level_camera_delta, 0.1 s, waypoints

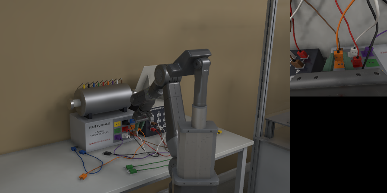R -31 676 1815, -23 91 34, -81 2 -59, 24. Base. Camera 781, 0 25 97, 100 -1 0

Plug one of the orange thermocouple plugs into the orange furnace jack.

R498500502500500500476 B500501500
